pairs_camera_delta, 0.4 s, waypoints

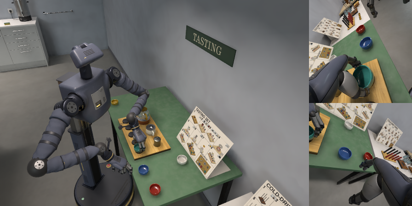R -198 414 1314, 0 83 56, 99 6 -9, 87, tips 15 -4 124, 24 98 125, 6 98 125, -10 40 66, -21 39 59. L -112 315 1540, 0 83 56, -59 -45 67, 60, tips 15 -10 125, 24 -85 126, 6 -85 125, -10 -43 56, -22 -42 51. Base. Camera 1186, 0 -83 -56

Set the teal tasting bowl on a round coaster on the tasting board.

R: position x=+0 y=+0 z=+0 grip=-1 thumb thumb_x=+0 thumb_y=+0 thumb_z=+0 index index_x=+0 index_y=+0 index_z=+0 middle middle_x=+0 middle_y=+0 middle_z=+0 little little_x=+0 little_y=+0 little_z=+0 | L: position x=+2 y=+0 z=+0 grip=-14 thumb thumb_x=+0 thumb_y=-1 thumb_z=+0 index index_x=+0 index_y=+1 index_z=+0 middle middle_x=+0 middle_y=+1 middle_z=+0 ring ring_x=+0 ring_y=+0 ring_z=+0 little little_x=+1 little_y=+1 little_z=+1 | base forward=+0 left=+0 turn_left=-0.1
